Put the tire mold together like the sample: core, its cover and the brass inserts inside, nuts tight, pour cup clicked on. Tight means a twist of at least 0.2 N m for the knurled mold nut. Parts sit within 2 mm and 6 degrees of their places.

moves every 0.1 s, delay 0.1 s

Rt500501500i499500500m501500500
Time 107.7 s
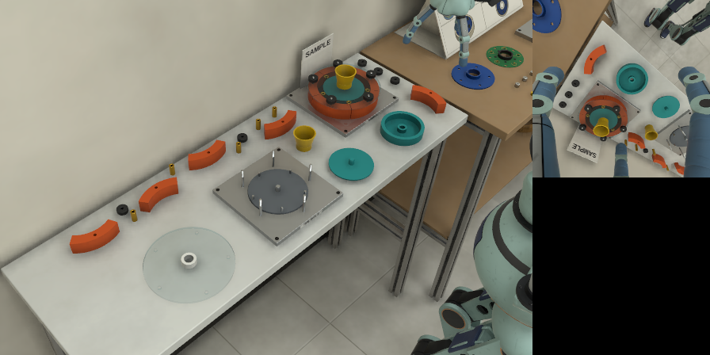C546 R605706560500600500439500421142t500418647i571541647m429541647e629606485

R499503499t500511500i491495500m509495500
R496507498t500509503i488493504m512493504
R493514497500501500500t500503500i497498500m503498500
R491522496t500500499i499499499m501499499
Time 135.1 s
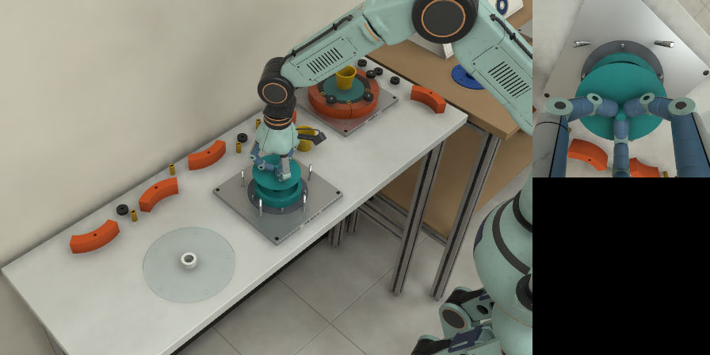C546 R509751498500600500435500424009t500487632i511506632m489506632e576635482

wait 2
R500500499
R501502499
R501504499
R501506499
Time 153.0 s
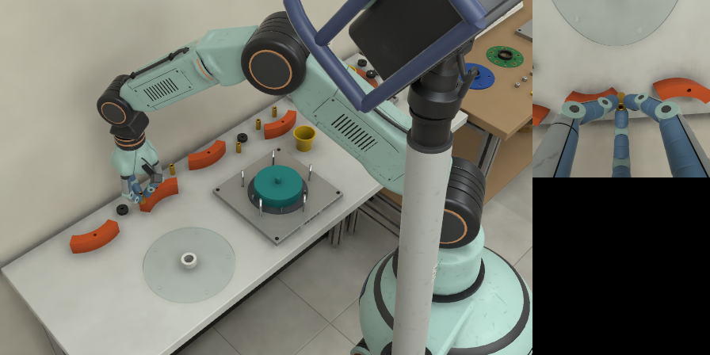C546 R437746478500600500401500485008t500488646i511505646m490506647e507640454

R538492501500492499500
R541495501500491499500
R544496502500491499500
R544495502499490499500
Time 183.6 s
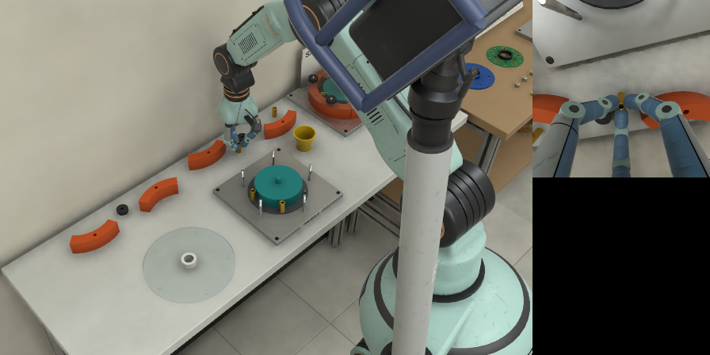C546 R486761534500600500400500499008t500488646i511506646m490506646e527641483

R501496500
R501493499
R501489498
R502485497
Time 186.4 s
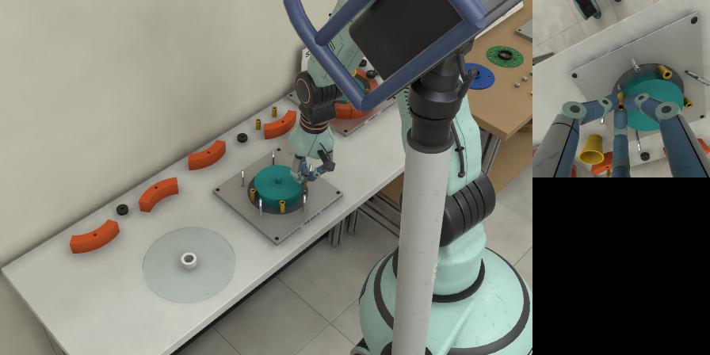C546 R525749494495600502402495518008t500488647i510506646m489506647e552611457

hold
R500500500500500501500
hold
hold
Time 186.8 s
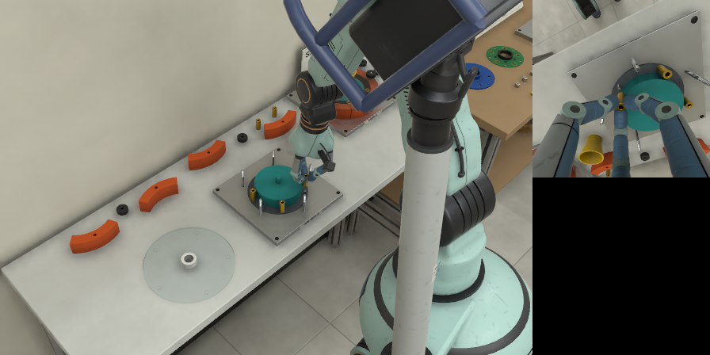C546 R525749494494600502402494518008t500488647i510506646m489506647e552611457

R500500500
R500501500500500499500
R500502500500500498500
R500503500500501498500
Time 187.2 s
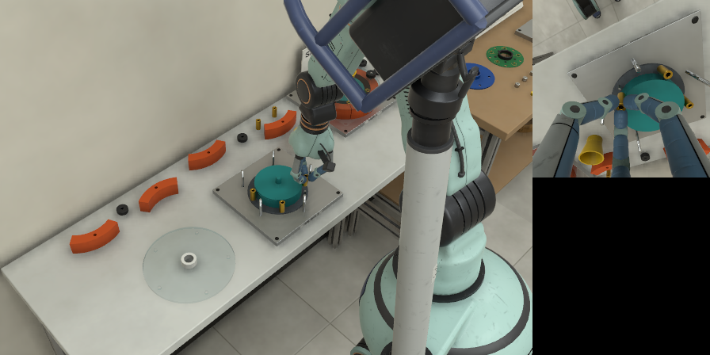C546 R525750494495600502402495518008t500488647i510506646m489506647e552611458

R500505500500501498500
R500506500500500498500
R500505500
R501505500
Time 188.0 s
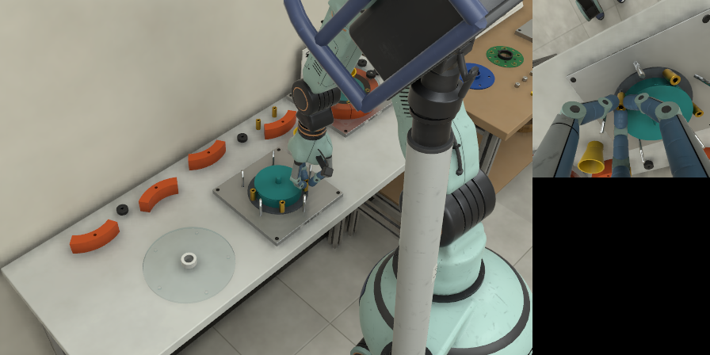C546 R525754494498600502402498518008t500488647i510506646m489506647e549613461

hold
hold
R500500500
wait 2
R500501500
Ri493497497m510495495
R500501501
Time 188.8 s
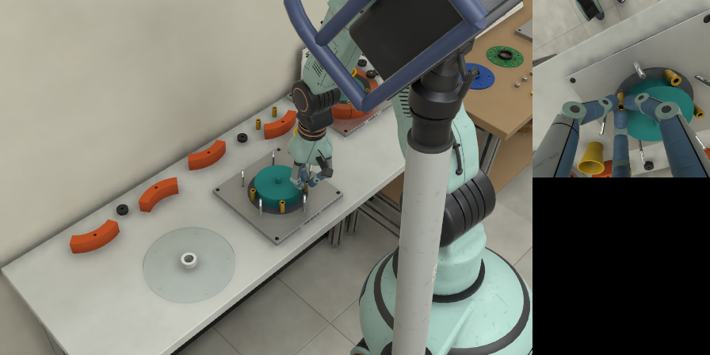C546 R525754494498600502402498518008t500488647i510506646m489506647e548613461

R501502501
hold
R500502500
hold
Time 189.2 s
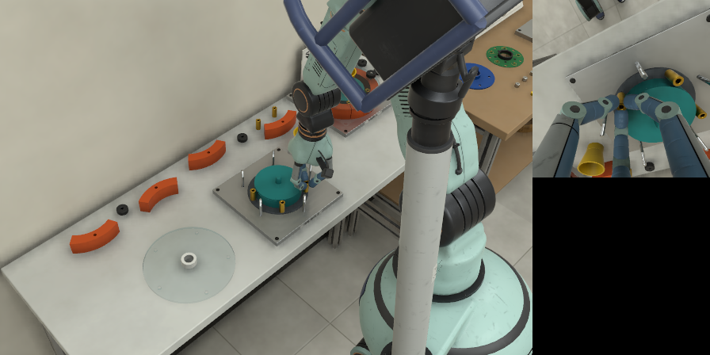C546 R525755495498600502402498518008t500488646i511506646m489506647e548614462

R500501500
R500502500
hold
R500502500
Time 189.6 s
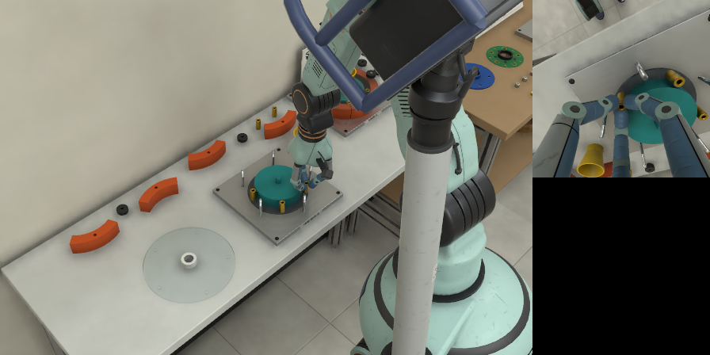C546 R525755495498600502402498518008t500488646i511506646m490506647e548614462

hold
hold
hold
Rt500503498i496498498m505497497
Rt500499500i499500500m501500500
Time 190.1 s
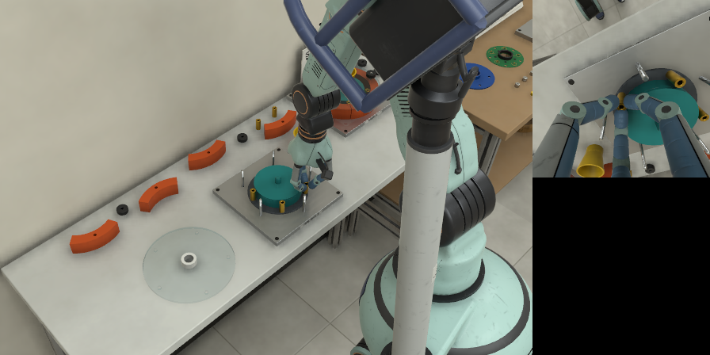C546 R525756495498600502402498518008t500488646i511506646m489506647e547614462

Rt500498500i502501500m498501500
Rt500497500i503502500m497502500
hold
R500499500
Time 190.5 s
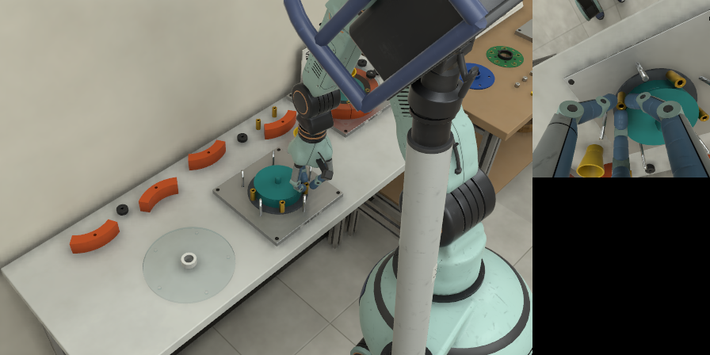C546 R525756495498600502402498518013t500485647i513507646m487507647e547614462

hold
R500500500
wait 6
R500499500t500488500i510506500m490506500
R500497500t500485500i513508500m487508500
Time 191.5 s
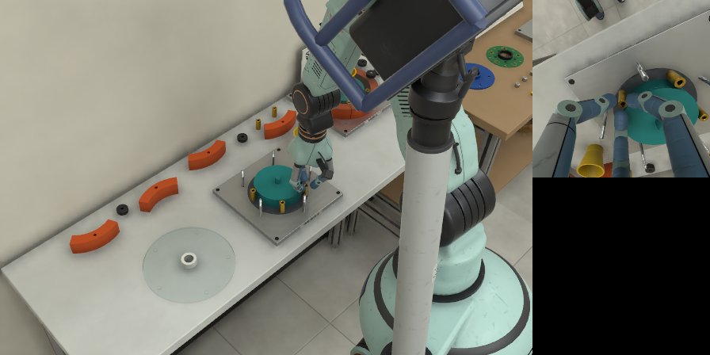C546 R525756495498600502402498518015t500485647i514508646m486508647e548614462

R500493500t500487500i512507500m488507500
R500490501
R499487503
R499485506500499500500
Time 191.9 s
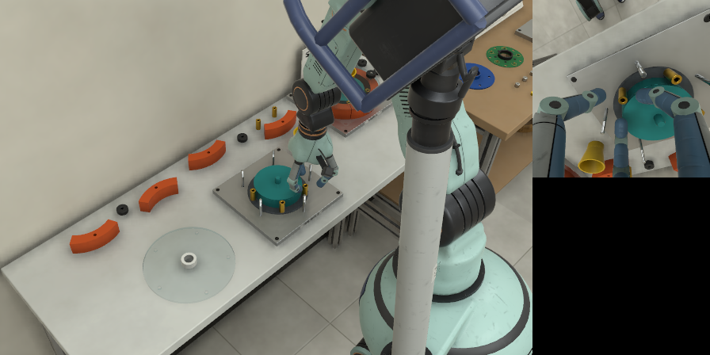C546 R525753495498600502402498518044t500470647i526515646m474515647e549613460

R498484512500498500500
R498485517499497500500
R497489524499495499500
R495494530500494499500
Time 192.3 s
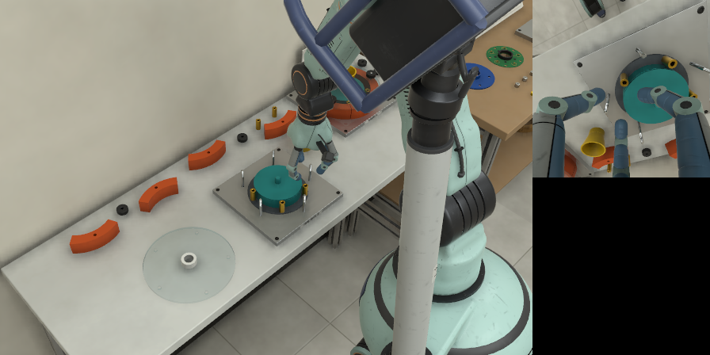C546 R525746499498600501401498516046t500469647i527516646m473516647e552611458

R493499535500493500500
R492502538500492500500
R491504539500492499500
R491503541500492499500
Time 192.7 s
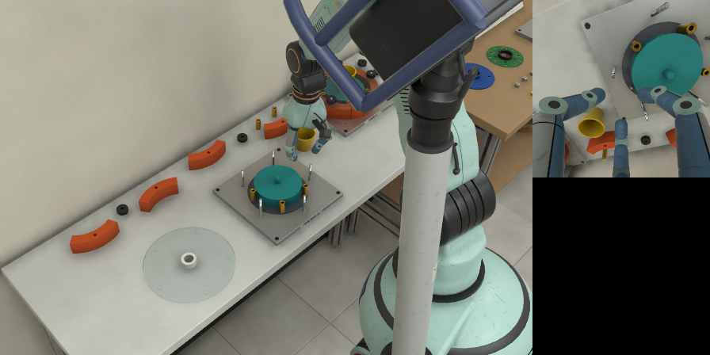C546 R522745514498600500400498505046t500469647i527516646m473516647e550615465

R492503541501492500500
R492503541501492500500
R493503540500492500500
R493504537500493500500
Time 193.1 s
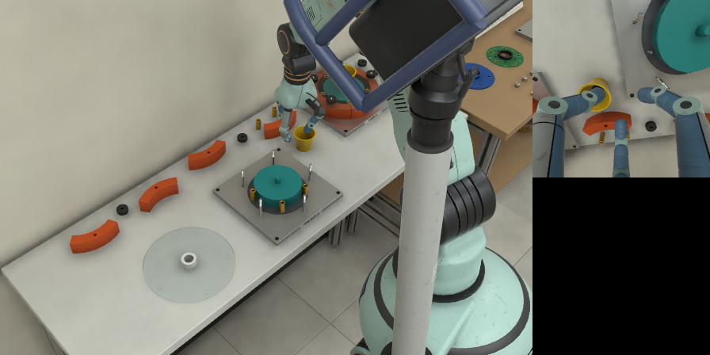C546 R519746532499600500400499493046t500469647i527516646m473516647e546623476

R493505533501494500500
R494506528501495500500
R496507521501496500500
R497508515500497500500
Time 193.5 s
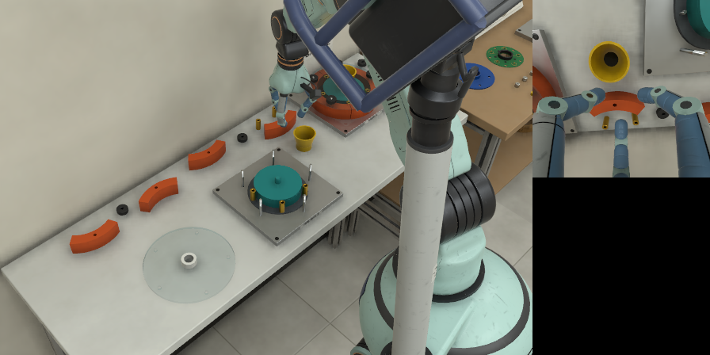C546 R516748546500600500401500483046t500469647i527516646m473516647e544631485

R497507509500498500500
R497507506
R498506503501500500500
R499505502
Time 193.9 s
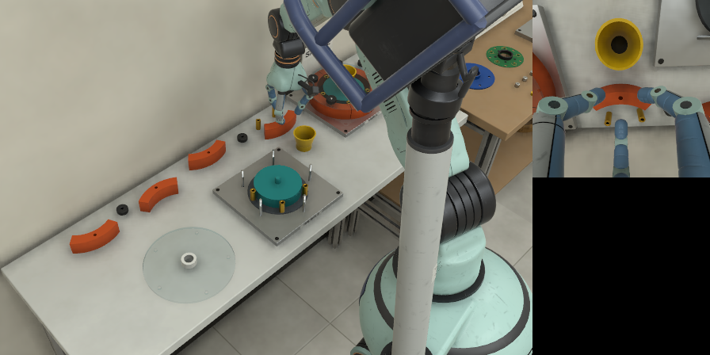C546 R515751551500600499402500480046t500469647i527516646m473516647e543635489

R499503501
R499502500
hold
R500501500
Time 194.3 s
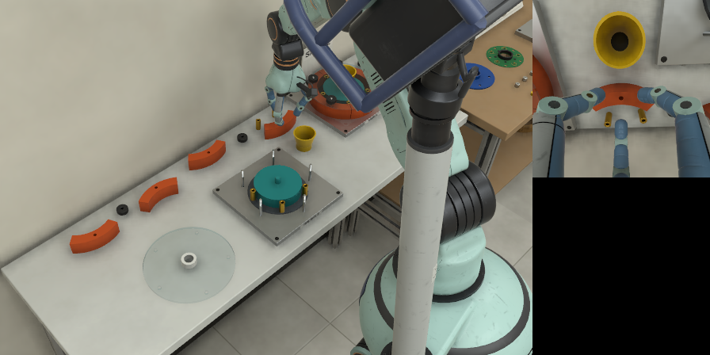C546 R514753552500600500402500480046t500469647i527516646m473516647e542636490

hold
hold
R500501500
R500503500
R500505500
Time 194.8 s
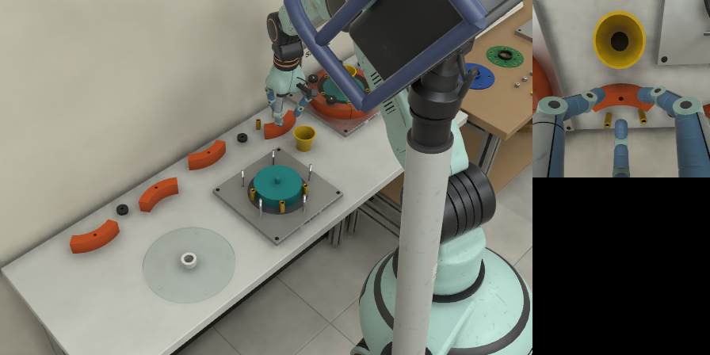C546 R514754552500600500402500480046t500469647i527516646m473516647e542636490

R500507500500499500500
R500508501
R500508502
R500508501
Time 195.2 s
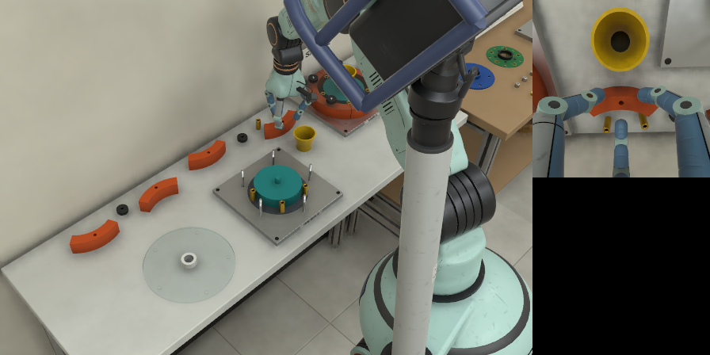C546 R514757552500600500402500479046t500469647i527516646m473516647e542638491

R501508501
R500507500
R500505500
R500504500
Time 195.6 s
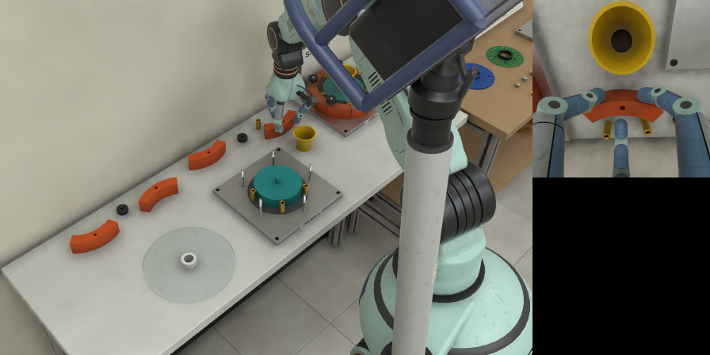C546 R514760552500600500402500479046t500469647i527516646m473516647e541640493

R500503500
hold
hold
hold
Rt500512500i490494500m511494500
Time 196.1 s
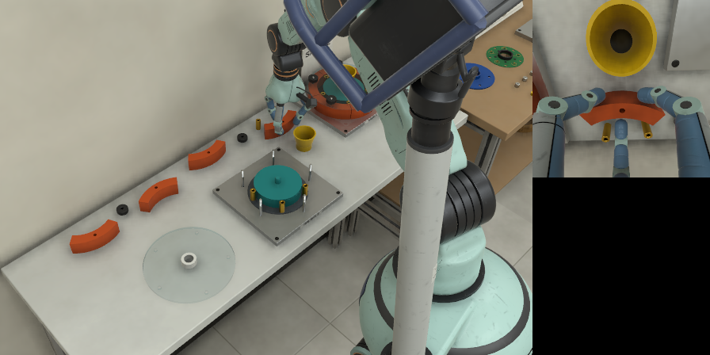C546 R514761552500600500402500479046t500469647i527516646m473516647e541640493

hold
Rt500508500i490494500m510494500
Rt500504498i494497498m506497497
Rt500509495i488494494m513493493
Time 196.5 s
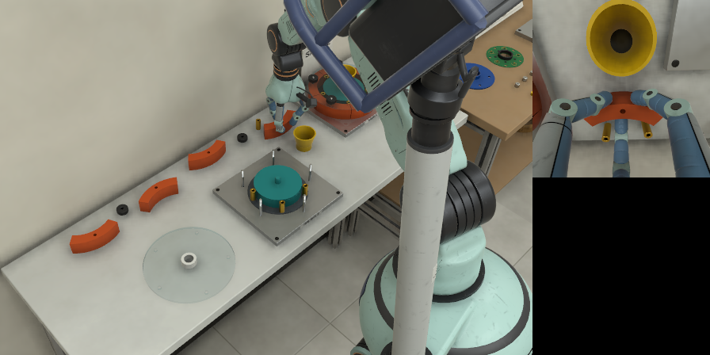C546 R514761552500600500402500479028t500479647i520510647m480511648e541640493

Rt500515492i482491489m519489488
Rt500513494
Ri485495493m519488489
Ri487500495m518487490
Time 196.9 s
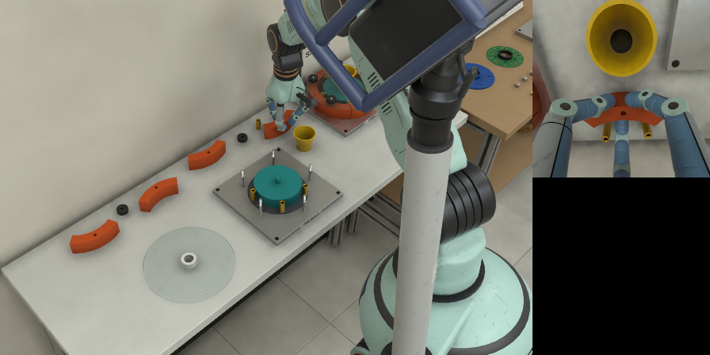C546 R514761552500600500402500479021t500483644i515504643m481513646e541640493

Ri488502496m517486490
Rt500509496
Ri487503496m517485489
hold
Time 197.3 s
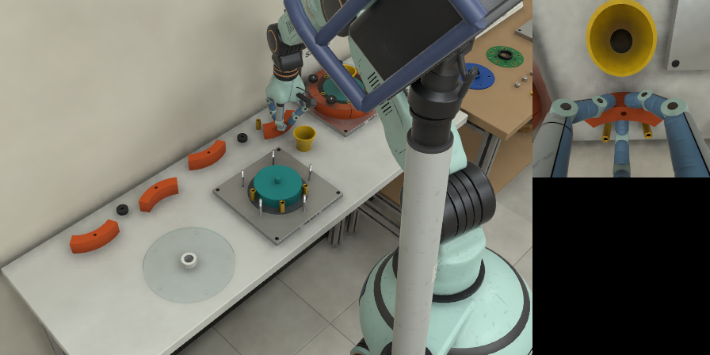C546 R514761552500600500402500479021t500483644i515505643m481512646e541640493

hold
hold
Ri489503496
hold
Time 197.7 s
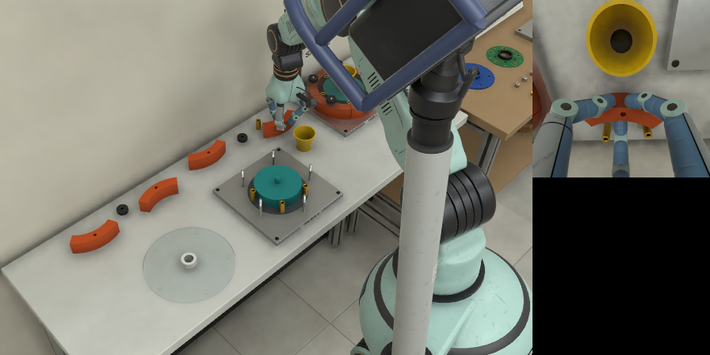C546 R514761552500600500402500479021t500483644i513506644m479511647e541640493

hold
R500499500t499506497i492505498m518486490
Rt499505498i494506499m516487491
R500497500t499504498i495506499m515488491
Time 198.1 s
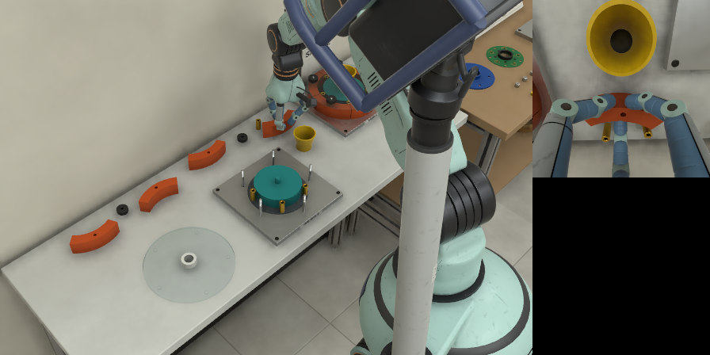C546 R514761552500600500402500479021t500483644i513507644m478511647e541640493

R501495499t499504499i496506500m515488492
R501490499t499503499i497505500m515489492
R500486499t499503499i498505500
R500481498t499503499
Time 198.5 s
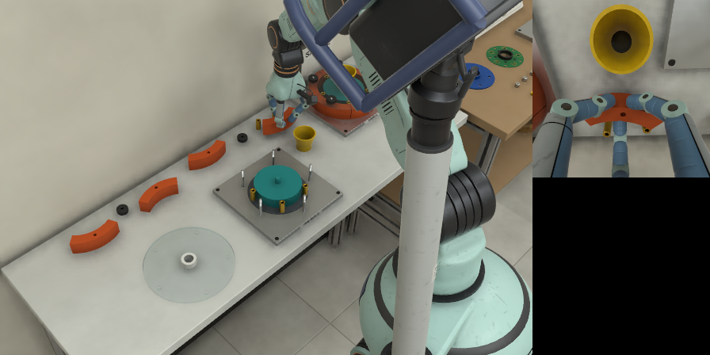C546 R514758552500600500402500479022t500483645i513508644m478511647e542639492

R501477497t499503499m514490493
R502476494t499503499i498504500
R503478490t499503499
R504482484500499500500t499503499m514491493
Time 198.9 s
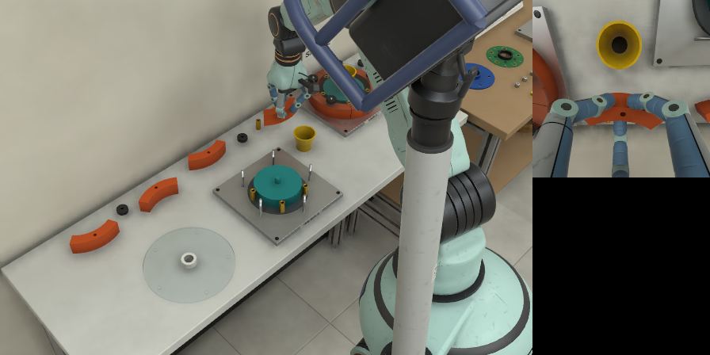C546 R515749551500600500402500480023t500483645i514509644m478511647e543633488

R505485477
R505489471501499501500
R506493467501499501500
R507496462501499501500
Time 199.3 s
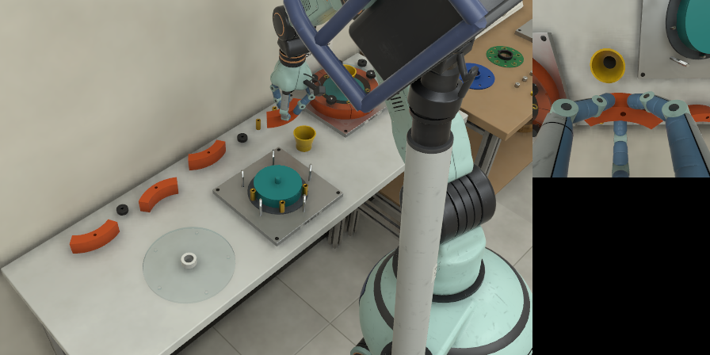C546 R517742540499600502402499478023t500482645i514509645m478511647e546625480

R506498458501498501500
R505498457
R506498457500499500500
R507497457500498501500
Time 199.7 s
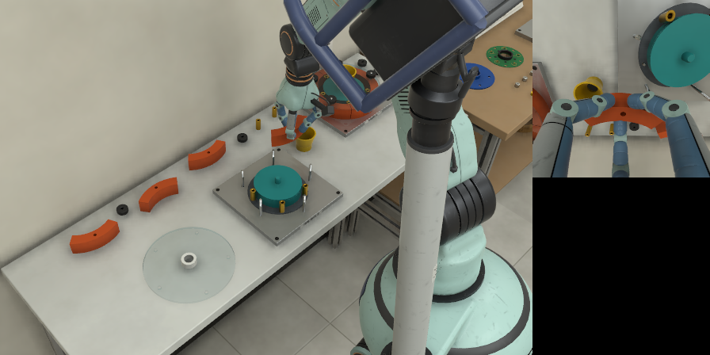C546 R519741522498600503403498476023t500482645i514509645m478511647e549617468

R508496457501498501500
R508496457
R507497457500498501500
R507498460500498501500
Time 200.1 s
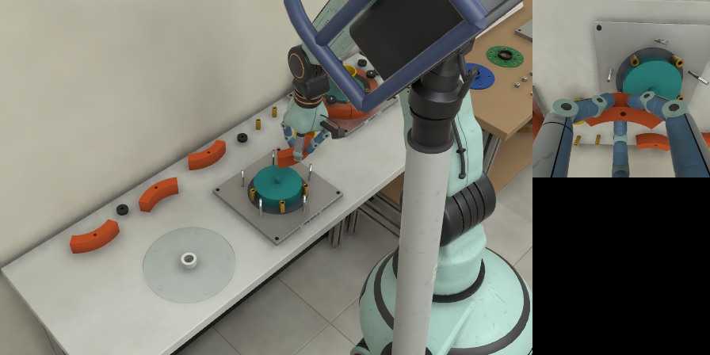C546 R523740503496600505404498474023t500482645i515509645m478511647e554610456

R507500463500499501500
R505502469500499500500
R503502476500499500500
R501502483t499503498m514492493
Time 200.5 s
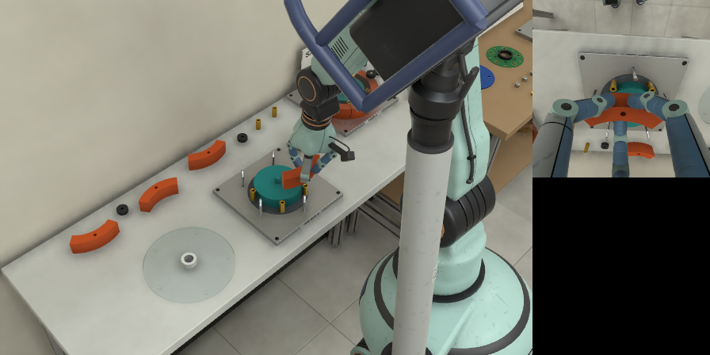C546 R525740488495600506404497472023t500482645i515509645m478511646e558606446

R501502488
R501503492
R500504495
R500505497
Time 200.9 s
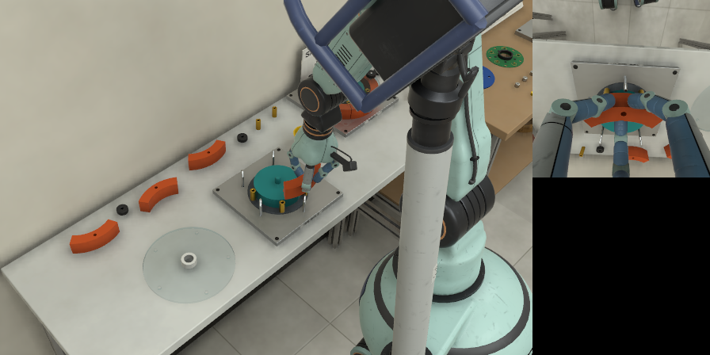C546 R525741483495600506404497471023t500483645i515509645m479512646e560605444

R500504498
R500503498
R501502498
R501502499
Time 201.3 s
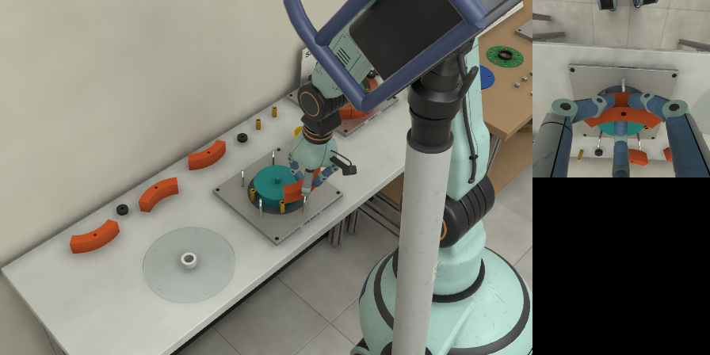C546 R525743482495600506404497471023t500483645i515509645m479512646e558606445

hold
hold
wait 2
R500500500t499502499i496503499m514492493
R500501500499500501500
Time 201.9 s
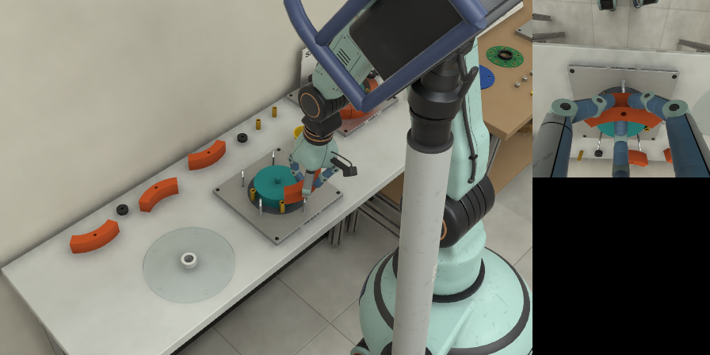C546 R526744482495600506404497471023t500483645i515509645m479512646e558606445

R499501500498499501500
R499501500497499501500
R500501501
R500501501
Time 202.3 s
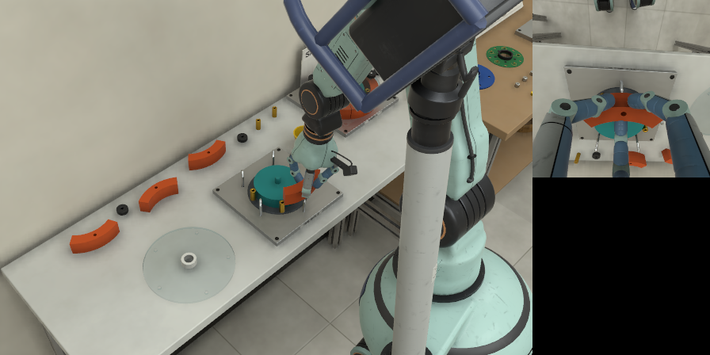C546 R525744482494600503405495471023t500482645i515509645m479512646e558606446

R500501500499500500500
hold
hold
R500500500
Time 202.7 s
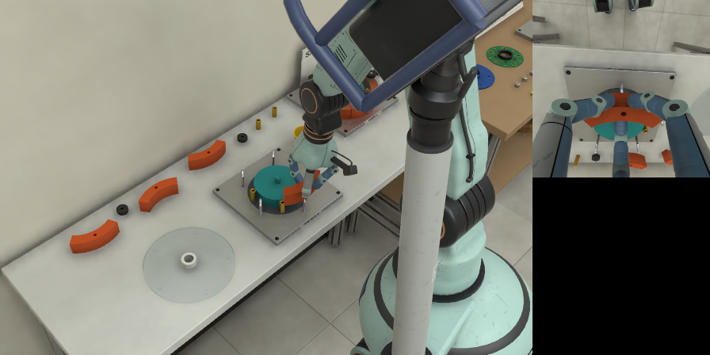C546 R525745482494600502405494471023t500482645i515509645m479512646e557607447

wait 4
R500501500
R501501500500501500500
R501501500
R500501500
R500502499
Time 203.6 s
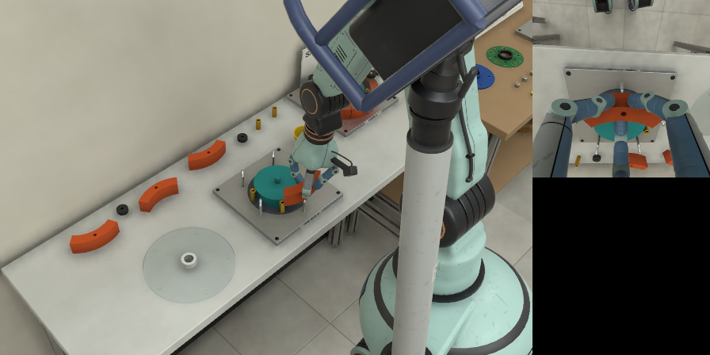C546 R526745482494600502404494472023t500482645i515509645m479512646e557607448

R500503499
R500503500
R500504500
R500504500
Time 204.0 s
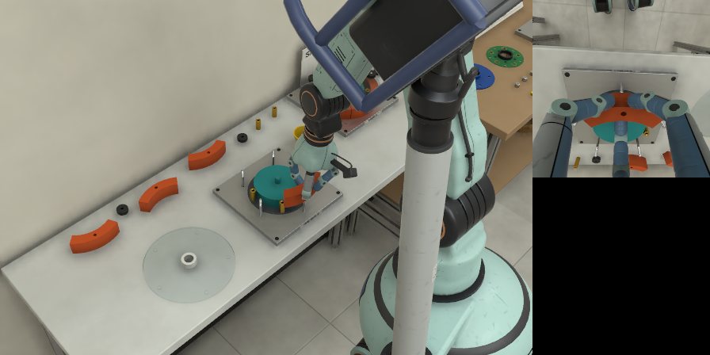C546 R526746482494600502404494471023t500482645i515509645m479512646e556607449

R500505500
R499505500
R499505499
R500505499
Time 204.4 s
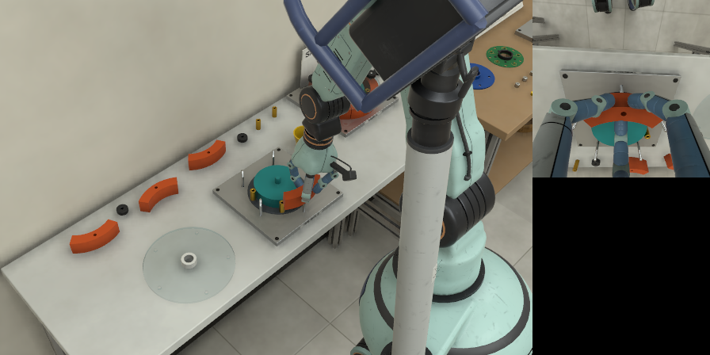C546 R525748482494600502404494472023t500482645i515509645m479512646e554608450

R501506500
R500505500
R500505500
R500505500
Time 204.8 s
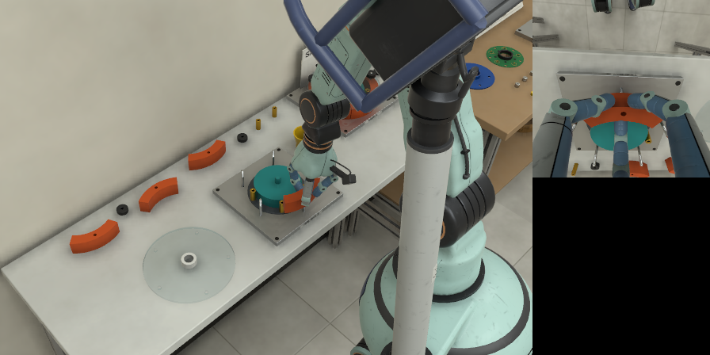C546 R525751481494600502404494471023t500482645i515509645m479512646e553609452

R500505500
R500505500
R500505500
R500505500
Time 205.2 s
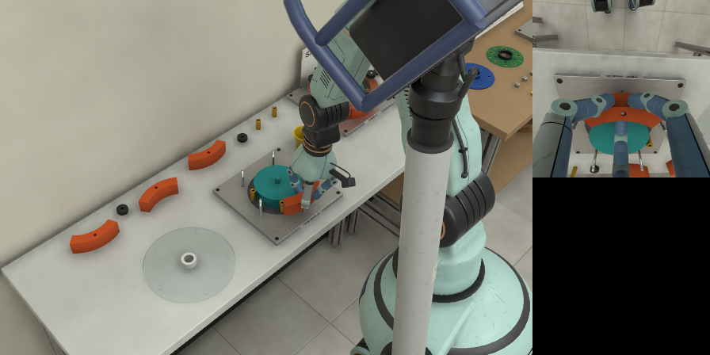C546 R525753481494600502404494471023t500482645i515509645m479512646e551610454

R500505500
R500505500
R500504500
R500504500
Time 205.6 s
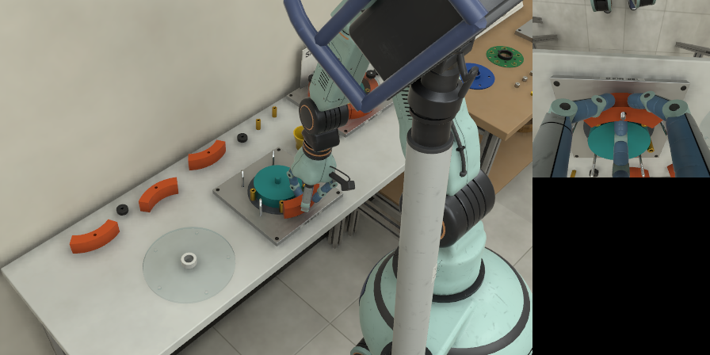C546 R525755481494600502404494471024t500482645i515509645m479512646e549611456

R500503501
hold
hold
hold
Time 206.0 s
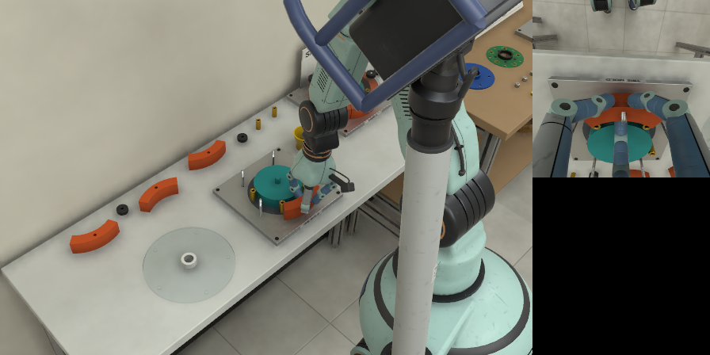C546 R525757482494600502404494471024t500482645i515509645m479512646e548612457

R500500500
R500501500
R500502500
R500502500
R500502500
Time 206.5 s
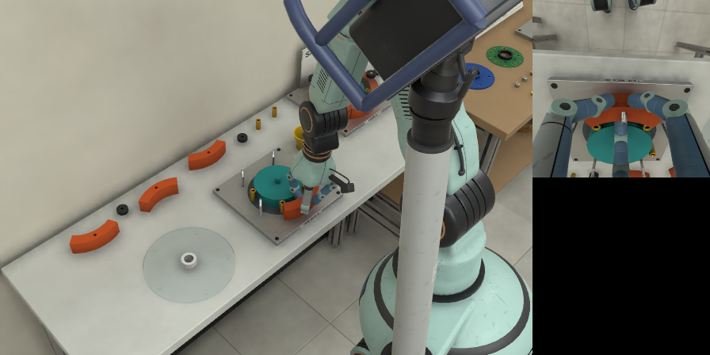C546 R525757482494600502404494472024t500482645i515509645m479512646e548613458

R500502500
R500503500
hold
R500502500
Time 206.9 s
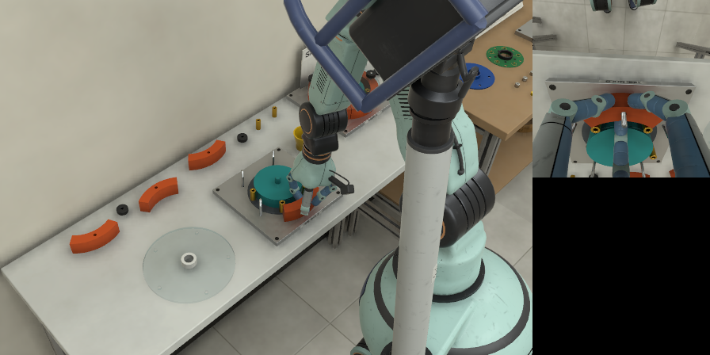C546 R525758482494600502404494472023t500482645i515509645m479512646e547613459

hold
R500500500
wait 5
Rt499502500i497502499m512493495
Rt500501500i498501500m505497498
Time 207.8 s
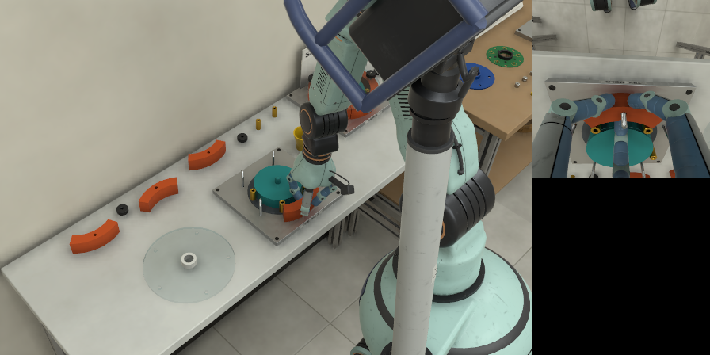C546 R526758482494600502404494472023t500482645i515509645m479512646e547613459

Rt500499500i500501500m499500500
R500500499t500497500i502502500m498501500
Rt500496500i504503500m497502500
hold
